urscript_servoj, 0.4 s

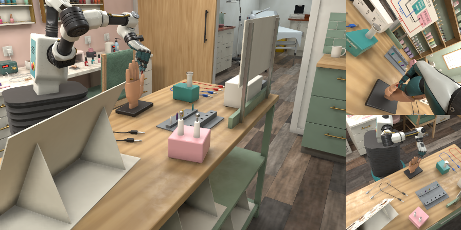R joints 19 124 113 -102 96 -100, 353 -482 186, -20 -25 -95, 40 -90 15, 0, tips 15 39 125, 17 52 126, 6 46 63, -10 43 56, -22 42 51. Torso joints 203. Base. Camera -288 -1712 503, 51 77 -38, 83 -55 1
servoj([0.3330, 2.1680, 1.9769, -1.7855, 1.6840, -1.7518])
rq_move(255)
set_thumb([0.015, 0.039, 0.125])
set_index([0.017, 0.052, 0.126])
set_middle([0.006, 0.046, 0.063])
set_ring([-0.010, 0.043, 0.056])
set_little([-0.022, 0.042, 0.051])
set_torso([0.203])
set_base([0.000, 0.000, 0.0000])

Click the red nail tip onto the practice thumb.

servoj([0.3472, 2.1277, 1.9954, -1.8165, 1.7131, -1.7474])
set_thumb([0.022, 0.065, 0.114])
set_index([0.022, 0.029, 0.116])
set_middle([0.006, 0.046, 0.062])
set_little([-0.021, 0.042, 0.051])
